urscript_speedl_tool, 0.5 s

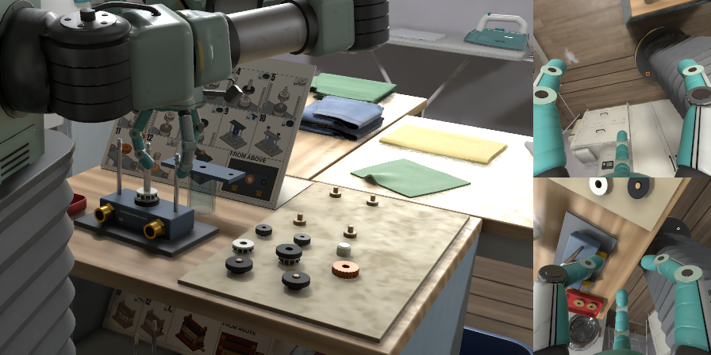R -122 395 1194, 0 100 0, -52 0 -85, 57, tips 0 -37 147, 32 18 147, -32 18 147. L -612 253 1231, 0 100 0, 99 0 -15, 142, tips 0 82 147, 71 -41 147, -71 -41 147. Base. Camera 1429, 2 33 95, 100 -7 0

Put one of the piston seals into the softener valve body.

speedl(in_tool([0.154, -0.039, 0.107, 0.00, 0.00, 0.00]), a=5) # right
rq_move(151) # right
set_thumb([0.000, 0.000, 0.000]) # right
set_index([0.000, 0.000, 0.000]) # right
set_middle([0.000, 0.000, 0.000]) # right
speedl(in_tool([0.000, 0.001, 0.000, 0.00, 0.00, 0.00]), a=5) # left
rq_move(0) # left
set_thumb([0.000, 0.000, 0.000]) # left
set_index([0.000, 0.000, 0.000]) # left
set_middle([0.000, 0.000, 0.000]) # left
set_base([0.000, 0.000, 0.000])
